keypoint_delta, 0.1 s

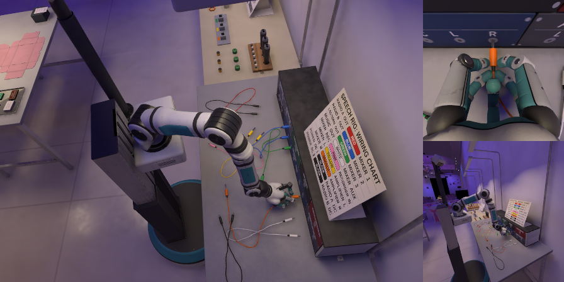R 190 1340 504, 67 74 5, -56 54 -62, 20, tips 0 -25 147, 24 -8 147, 6 7 143, 12 -17 93, -8 -3 142. Base. Camera 2225, -11 84 53, 99 13 0

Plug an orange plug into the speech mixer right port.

R500500500492508490509491509t500500500i500500501m493492494r500500500l510505494
